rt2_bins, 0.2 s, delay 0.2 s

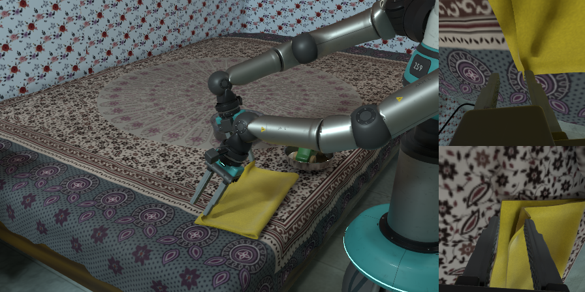R 417 -254 42, -28 21 -94, -76 55 35, 32. L 579 -25 47, 47 -5 -88, -61 70 -36, 32. Camera 723 960 689, -17 -88 -44, -98 19 0

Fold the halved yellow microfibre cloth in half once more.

0 125 131 142 133 112 172 154 96 112 139 111 147 174 154
